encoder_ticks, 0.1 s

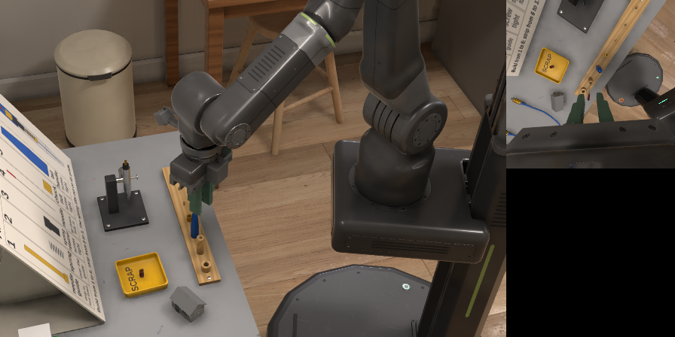R joints -40 26 98 0 56 73, 418 220 941, 0 0 -100, -54 -84 0, 20. Torso joints 419. Camera 308 1238 1991, 2 -73 -69, -100 -7 5
1588,2343,3162,2048,2688,2876,20,419

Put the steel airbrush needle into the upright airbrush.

1588,2353,3169,2047,2670,2844,20,419
